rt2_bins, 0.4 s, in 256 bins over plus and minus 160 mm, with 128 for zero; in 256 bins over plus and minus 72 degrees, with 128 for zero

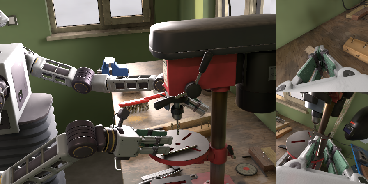R 617 -618 270, 92 26 -31, 27 -96 0, 24. L 916 -23 63, 76 -32 -56, -38 -92 0, 0. Camera 484 -1432 752, 9 92 -37, 99 -12 -6

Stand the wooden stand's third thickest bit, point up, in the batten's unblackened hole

0 131 130 123 128 128 128 199 128 128 128 128 128 128 255
